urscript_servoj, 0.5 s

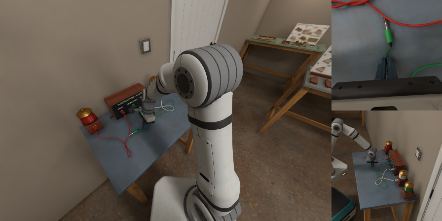R joints -35 20 115 22 49 -108, 401 314 17, -17 22 -96, 79 62 0, 3. Torso joints 380. Base. Camera 5 156 564, 71 5 -70, 7 -100 0
servoj([-0.6094, 0.3466, 1.9987, 0.3786, 0.8482, -1.8853])
rq_move(248)
set_torso([0.380])
set_base([0.000, 0.000, 0.0000])

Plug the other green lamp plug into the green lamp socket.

servoj([-0.5157, 0.3480, 1.9987, 0.3655, 0.8668, -1.9426])
rq_move(254)
set_base([0.000, 0.000, 0.0003])
